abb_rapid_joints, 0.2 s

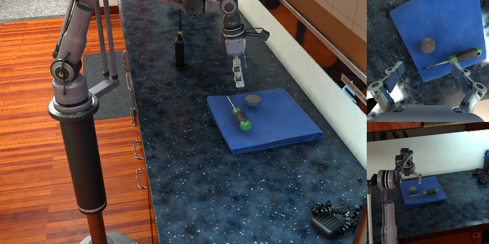R joints -29 24 104 -1 78 4, 487 270 124, 19 9 -98, 42 -91 0, 106. Camera 1029 -810 798, -47 67 -57, 82 57 -2
MoveAbsJ [-29.3,24.3,103.8,-0.7,78.1,4.3], vmax, fine, tool0;
g_MoveTo 105.6;

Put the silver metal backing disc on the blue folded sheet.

MoveAbsJ [-29.3,20.9,102.3,-0.7,78.1,4.3], vmax, fine, tool0;
